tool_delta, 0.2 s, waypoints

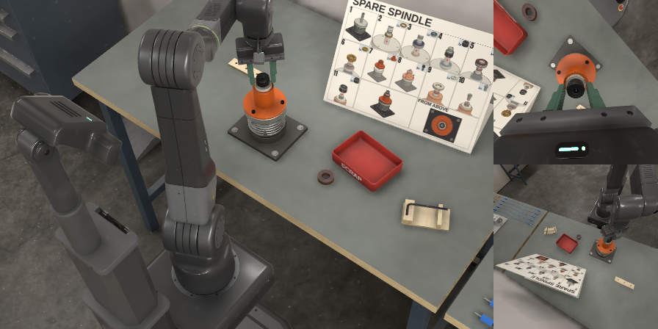R -59 1146 1179, 0 100 0, -100 0 -8, 41. Base. Camera 1349, -7 78 62, 100 9 0

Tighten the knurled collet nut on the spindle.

R500500500500500501460 B500500500
